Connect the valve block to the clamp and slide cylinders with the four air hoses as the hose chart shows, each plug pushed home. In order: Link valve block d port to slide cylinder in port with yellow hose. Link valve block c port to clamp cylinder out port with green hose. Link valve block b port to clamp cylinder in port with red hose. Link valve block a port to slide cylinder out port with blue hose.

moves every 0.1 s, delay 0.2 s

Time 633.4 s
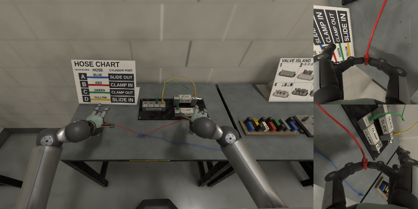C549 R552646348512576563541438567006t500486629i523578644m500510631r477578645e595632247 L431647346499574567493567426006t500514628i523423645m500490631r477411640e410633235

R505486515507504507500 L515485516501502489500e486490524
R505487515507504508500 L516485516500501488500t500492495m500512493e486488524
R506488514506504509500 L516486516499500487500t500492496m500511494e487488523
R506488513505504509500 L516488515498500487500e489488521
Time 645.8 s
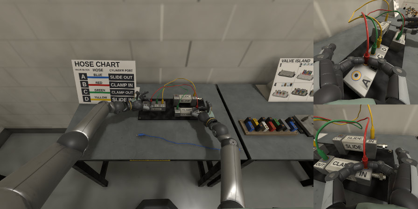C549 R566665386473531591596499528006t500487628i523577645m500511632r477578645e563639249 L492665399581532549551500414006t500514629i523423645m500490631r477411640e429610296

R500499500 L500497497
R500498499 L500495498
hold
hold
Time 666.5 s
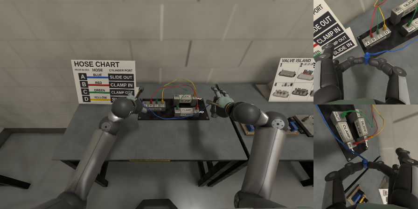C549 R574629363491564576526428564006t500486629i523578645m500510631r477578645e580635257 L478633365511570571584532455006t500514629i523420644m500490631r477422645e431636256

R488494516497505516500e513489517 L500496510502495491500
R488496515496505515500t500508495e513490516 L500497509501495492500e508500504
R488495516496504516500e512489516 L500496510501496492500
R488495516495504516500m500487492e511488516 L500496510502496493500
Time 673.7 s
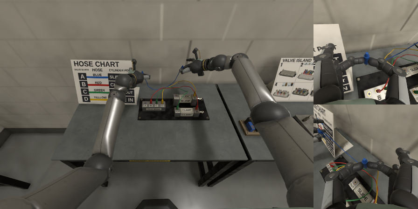C549 R540619424436552557566499575006t500486629i523578645m500510631r477578645e591587308 L479625416526544586596498472006t500514629i523420644m500490631r477422645e451624280

R492513493501498500500 L499514487501501499500
R493515492501498500500 L499514486501501500500
R495514491500498500500 L499514486502501500500
R495513490500498500500 L499514486
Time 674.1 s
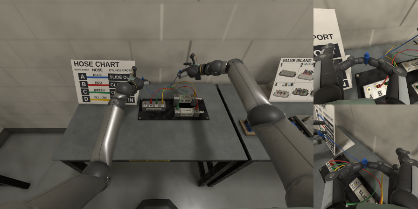C549 R537625422434551555564499577006t500486629i523578645m500510631r477578645e589589308 L479632411527543586596498471006t500514629i523420644m500490631r477422645e450628274

R495514490500498500500 L499515486501501500500
R497513490501498500500 L500513486
R498514490501497500500 L500514486501501500500
R499513490500497500500 L501514486
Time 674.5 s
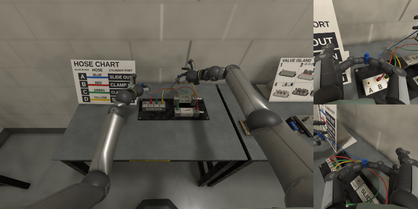C549 R536631420433551554562499579006t500486629i523578645m500510631r477578645e589593306 L479637406529541587595499469006t500514629i523420644m500490631r477422645e450631268

R498512489500498500500 L501514486501501500500
R498513488500498500500 L501514487502501500500
R499512488500498500500 L501516489
R499511489501498500500 L502517491
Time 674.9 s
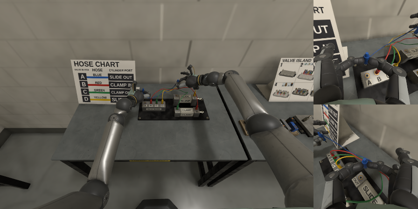C549 R535639415431551551558498581006t500486629i523578645m500510631r477578645e590596304 L480645400530540587595500468006t500514629i523420644m500490631r477422645e449634261

R498511489501498500500 L502517494m500513492e497501497
R499509490500498500500 L502515497501501500500
R499508491500498500500 L501512498
R499506493 L501509498
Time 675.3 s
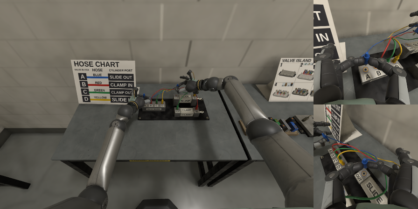C549 R535644411429550549556498583006t500486629i523578645m500510631r477578645e591599301 L481652397530539587595500467006t500514629i523420644m500490631r477422645e449636257

R499503495 L501504499
L500501499
hold
hold
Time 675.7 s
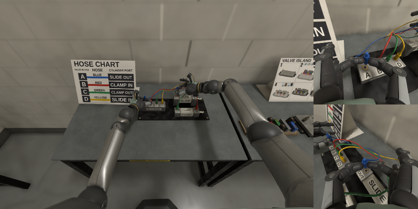C549 R535646409428550548555498584006t500486629i523578645m500510631r477578645e591601300 L482656397531538587594500467006t500514629i523420644m500490631r477422645e448636257

R499499498
R499501498 L499500499
R499503499 L499501499
R498504499 L499501499
R499505499 L499501499
R499505499 L499502499
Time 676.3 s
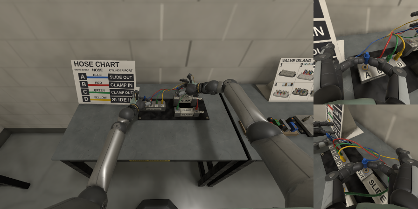C549 R535648409428550548555498584006t500486629i523578645m500510631r477578645e591601300 L482657397531538587594500467006t500514629i523420644m500490631r477422645e448636257

R498505499 L499502499
R498505498 L499502499
R498504498 L499502499500499500500
R499504498500500499500 L499502499
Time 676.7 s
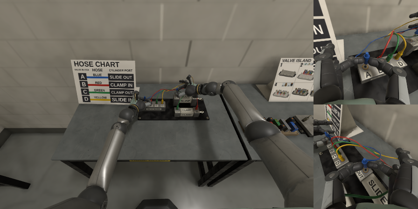C549 R535650409428550548555498584006t500486629i523578645m500510631r477578645e590601301 L482658397531538587594500467006t500514629i523420644m500490631r477422645e448636257

R499504498 L500502498
R499503498 L500502499
R499503498
L499500499
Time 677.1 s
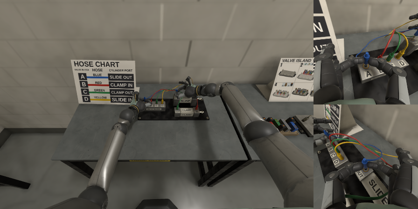C549 R534652409429551548555497584006t500486629i523578645m500510631r477578645e589601301 L482659397530538587595500468006t500514629i523420644m500490631r477422645e449636257

hold
hold
hold
hold
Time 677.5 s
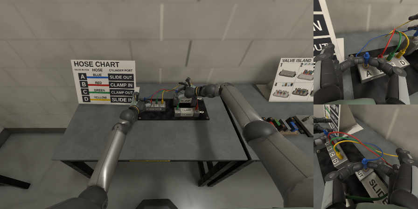C549 R534654409429551548555497584006t500486629i523578645m500510631r477578645e588601301 L482660397530538587595500468006t500514629i523420644m500490631r477422645e449636257

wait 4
R500500498 L500500499
R500501498 L500502499
R499501498 L499502499
R499501498 L499502499
R499502498 L499503499
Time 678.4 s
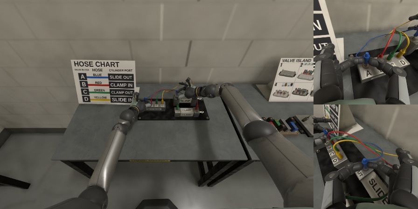C549 R535655409429551548555497584006t500486629i523578645m500510631r477578645e588601301 L482660397530538587595500468006t500514629i523420644m500490631r477422645e449636257

R499502498 L500503499
R499502498t500509495m500485491r500500499 L500502499
R499503498t500510494m500483489 L499503499
R499503498t500512493m500480487 L499503499t500492496
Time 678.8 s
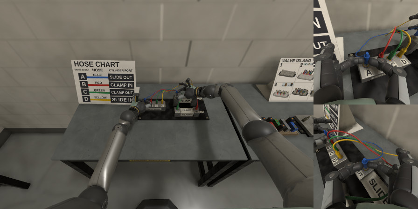C549 R535655409429551548555497584006t500486629i523578645m500510631r477578645e588601302 L482662397530538587595500468006t500514629i523420644m500490631r477422645e449636257

R499503498t500513492m500478485 Lt500491495m500515491
Rt500515491m500476483 L499502499t500489494m500518489
Rt500516490m500475482 Lt500488493m500520487
Lt500486491m500522485
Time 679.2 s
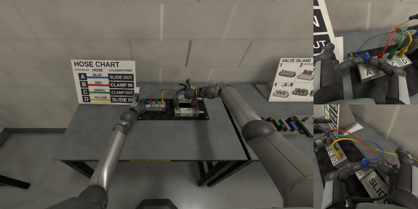C549 R535656409429551548555497584006t500486629i523578645m500510631r477578645e588601302 L482662397530538588595500468006t500514629i523420644m500490631r477422645e449636257

Rm500475481 Lt500485490m500523483
Lt500484489m500524481
L499503498
L499504498
L499505499
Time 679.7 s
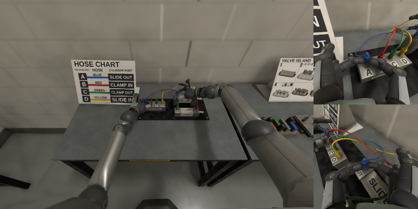C549 R535656410429551548555497584006t500486629i523578645m500510631r477578645e588601302 L482662398530538588595500468006t500514629i523420644m500490631r477422645e449636257

L499505499
L498505499
L498506499
L498506499
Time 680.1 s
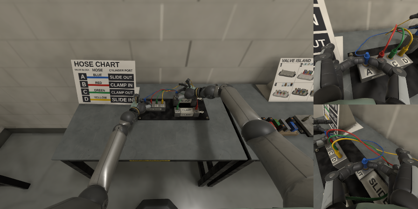C549 R535656410429551548555497584006t500486629i523578645m500510631r477578645e588601302 L482663398530538588595500468006t500514629i523420644m500490631r477422645e449636257

L498507499499500501500
L499508499
L498508498
L498509498
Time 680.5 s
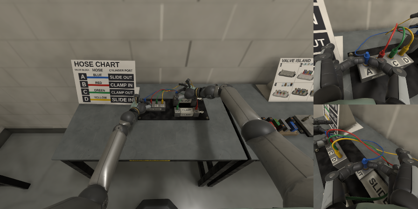C549 R535656410429551548555497584006t500486629i523578645m500510631r477578645e587601302 L482664398530538588595501467006t500514629i523420644m500490631r477422645e449636258

L499510498
L499510498
hold
L499507498
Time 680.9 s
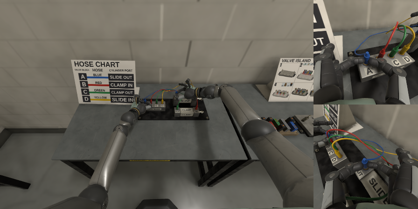C549 R535656410429551548555497584006t500486629i523578645m500510631r477578645e587601303 L482665398530538588595501467006t500514629i523420644m500490631r477422645e449636258

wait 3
R499503498
R499504498
R499505498
R499506498
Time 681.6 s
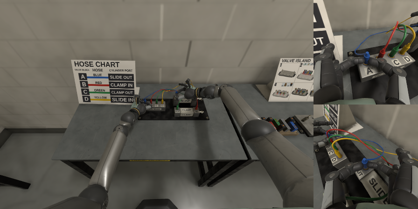C549 R535656410429551548555497584006t500486629i523578645m500510631r477578645e587601303 L482665398530538588595501467006t500514629i523420644m500490631r477422645e449636258

R499506498
R499507498
R499508498
R499509498
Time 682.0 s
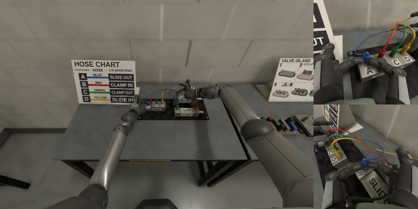C549 R535657410428550549555497584006t500486629i523578645m500510631r477578645e587601303 L482665398530538588595501467006t500514629i523420644m500490631r477422645e449636259

R499509498
R499509498
R499509498
R499508498
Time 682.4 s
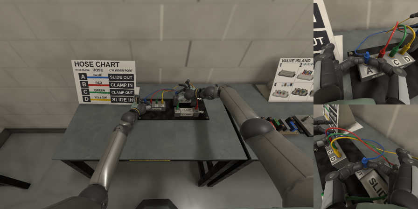C549 R535658410429550548555497584006t500486629i523578645m500510631r477578645e586600304 L482665398530538588595501467006t500514629i523420644m500490631r477422645e449636259

R499508498
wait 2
R499505498 L499505499
R499503499 L499502499
R499501499 L499499499
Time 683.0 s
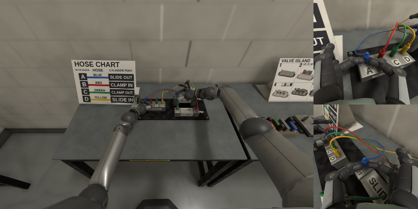C549 R535658410428550548555497584006t500486629i523578645m500510631r477578645e586600305 L482665398530538588595501467006t500514629i523420644m500490631r477422645e449636259

R499499499 L499497499
R499497499 L499495499t500485490i500501500m500522485
R498496499 L499493498t500489492i500502501m500517489r500501500
hold
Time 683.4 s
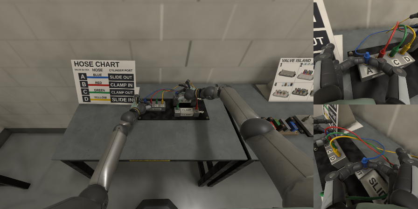C549 R535658410429551548555498584006t500486629i523578645m500510631r477578645e586600303 L482665397530539587595501467006t500514629i523420644m500490631r477422645e449636258

Lt500487491i500502500m500519487
Lt500486490i500501500m500521484
Lt500485489m500523483
R498496499 Lt500484489m500524482
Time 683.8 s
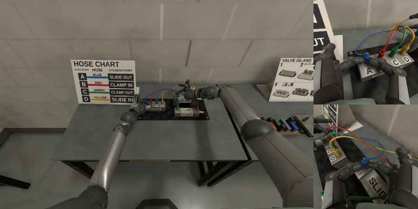C549 R535658409429551548555498584006t500486629i523578645m500510632r477578645e587601302 L482664397530539587595501468006t500514629i523422645m500490632r477423646e449636256

hold
Lr500499500
R498495499
R498494499
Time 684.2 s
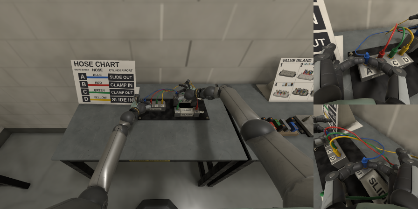C549 R535658409429551548555498584006t500486629i523578645m500510632r477578645e587601302 L482664397530539587595501467006t500514629i523422645m500490632r477423646e449636256

hold
R498493498
hold
Rt500517488m500474480r500500501
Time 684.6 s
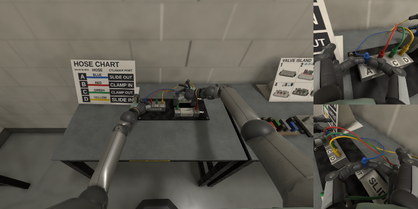C549 R535658409429551548555498584006t500486630i523578645m500509632r477578645e587601301 L482664397530539587595501468005t500513629i523422645m500491631r477422645e449636256

hold
hold
hold
hold
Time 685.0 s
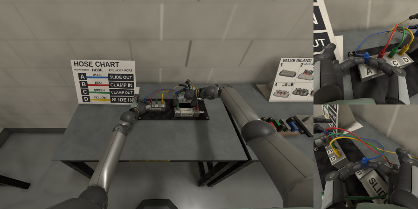C549 R535658409429551548555498584005t500486630i523578645m500509632r477578645e587601301 L482664396530539587595501468005t500513629i523422645m500491631r477422645e449636256

L500498499
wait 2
R499496498
Rt500517488r500500499 Lt500486490m500522484
Rt500514490i500504499m500479484r500504498 Lt500493496m500511494
Rt500504496i500514493m500494493r500513493 L500499499t500501500m500501500
R498497498t500494500i500519489m500508498r500518489 Lm500499500
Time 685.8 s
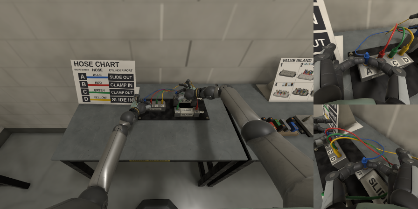C549 R535657409429551548555497584004t500486630i523578645m500509632r477578645e587601301 L482664397530539587595501468005t500513629i523422645m500490631r477422645e449636256

Rt500497500i500516490m500506499 Lm500501500
R501497496t500501500i500512491m500504501r500513491 L499498497m500500499
R505499494t500501500i500507494m500502501r500509493 L497498494t500501500m500499500
R507498493t500497499i500504496m500504500r500507494 L496497492t500505500m500495500
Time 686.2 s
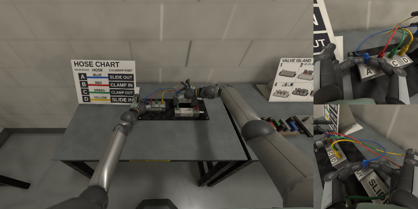C549 R534656409428550548555497584012t500483629i523597634m500513630r477594636e587601302 L482663397530538587595501468007t500514629i523422645m500489632r477422645e449636257

R506495493t500499500i500504497m500501500 L496495490t500501500i500491495m500497500r500491495
R503491495t500496500i500504496m500503500r500504496 L496492489t500503500i500485491m500496499r500486492
R501487496t500499500i500504497m500501500r500504496 L495488490t500500499i500483490m500500499r500485491
R500483496t500496500i500501499m500504500e508497499 L495484490t500503499i500485490m500497499r500487491
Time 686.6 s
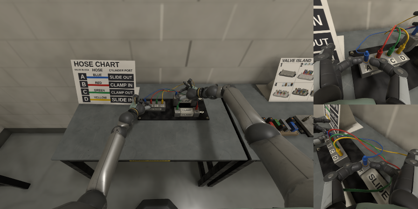C549 R537655407429551548555497584015t500483629i523601631m500516631r477599632e590602299 L481662393530539587595501468012t500517629i523418643m500487632r477418644e448637254

R500479496t500499500m500501500 L496482489t500501500i500489492m500499500r500488491
R500476496t500496500m500503500 L496479488t500504500i500493494m500496500r500491493e495502493
R500476495t500499500i500502498m500499500 L495478487t500501500m500499500r500494495
R499474495t500496500m500503500r500504496 L494478485t500504500i500497498m500496500
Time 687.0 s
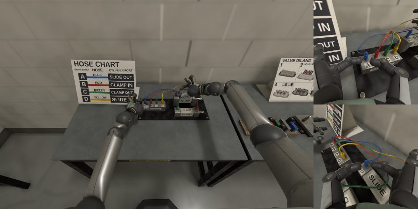C549 R537647407429551548555497584020t500481629i523601631m500518631r477599633e594602298 L479654389530539587595501468016t500518629i523401632m500485631r477402633e448638250

R501474493t500499500m500501500 L493480482t500501500m500499500
R502472491t500496500m500504500 L492482479t500504500m500496500r500499499
R501471489t500500501m500501500 L491481477t500501500m500499500
R502469489t500497501m500503500r500505495 L491480475t500504501m500496500
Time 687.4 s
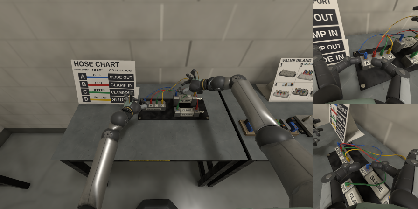C549 R538636405429551548555497584024t500478628i523601631m500520631r477598633e598602296 L477645382529539587595501468021t500521629i523397629m500482631r477398629e446639244

R503469489t500494500m500506500 L490481474t500507501m500494500
R502478492t500490501m500509500r500506494 L493487481t500510501m500491500
R500491496t500491500m500508500 L497494492t500512502m500489500
Rr500505496 Lt500512507m500488505
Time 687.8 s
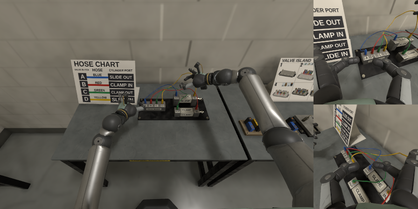C549 R540623401429551549555497583032t500475629i523601631m500524631r477599633e602601294 L473638372529539587595501468030t500525629i523397629m500477631r477398629e444640236

Rt500497500 Lt500510508m500490507
R499499499 Lt500506505
Rr500501499
hold
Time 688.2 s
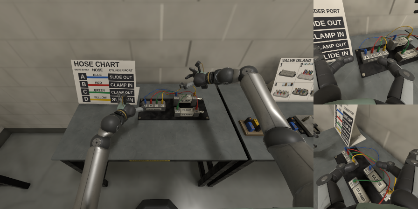C549 R540623400429551548555497584045t500468629i523601631m500531631r477602629e603600294 L473637371530539587595501468056t500538635i523397629m500464636r477398629e444640235

L499498498
hold
hold
hold
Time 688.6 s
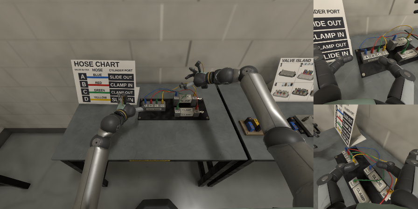C549 R540622400429551548555497584046t500467629i523601631m500531631r477603629e603601294 L473637371530539587595501468059t500540637i523397629m500462638r477398629e444640235

hold
hold
hold
hold
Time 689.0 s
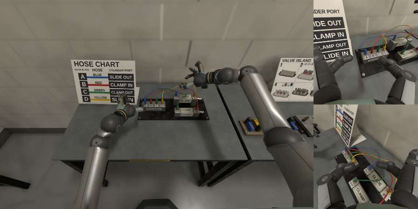C549 R540623400429551548555497584046t500467629i523601631m500531631r477603629e603601294 L473637371530539587595501468059t500539636i523397629m500462638r477398629e444640235

hold
hold
hold
hold
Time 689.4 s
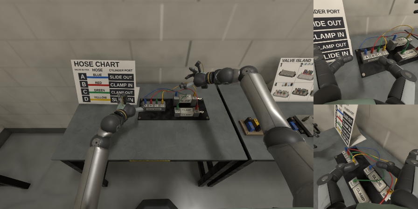C549 R540623400429551548555497584046t500467629i523601631m500531631r477603629e603601294 L473637371530539587595501468059t500539636i523397629m500462638r477398629e444640235

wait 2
R504498492500502500500t500497503m500504503 L497498495t500503504m500497504
R509496485500504500500m500503502 L495497492t500502503m500498502
R512495480500505500500t500495506m500505506 L493497489t500504506m500496506
R513496477500505500500m500502502 L491496487t500501501m500500501
R515496475500506500500t500496505m500504505 L490496487t500502504m500497505
